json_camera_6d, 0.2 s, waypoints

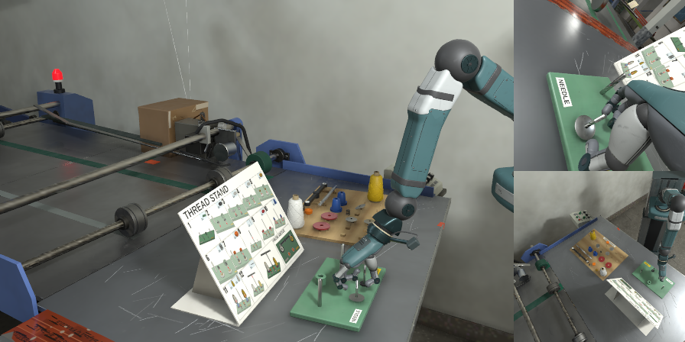R 245 292 1349, 2 95 32, -97 9 -22, 28, tips 16 17 107, 16 77 107, 6 44 73. Base. Camera 757, -2 -95 -32
{"arm": {"position": [0.245, 0.292, 1.349], "rotation": [0.236, 0.309, -0.921, -0.972, 0.092, -0.219], "gripper": 0.028, "thumb": [0.016, 0.017, 0.107], "index": [0.016, 0.077, 0.107], "middle": [0.006, 0.044, 0.073]}, "base": [0.000, 0.000, 0.000]}

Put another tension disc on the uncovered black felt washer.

{"arm": {"position": [0.264, 0.255, 1.374], "rotation": [0.243, 0.304, -0.921, -0.970, 0.094, -0.224], "gripper": 0.028, "thumb": [0.016, 0.017, 0.108], "index": [0.016, 0.077, 0.107], "middle": [0.006, 0.044, 0.073]}, "base": [-0.001, 0.000, 0.000]}
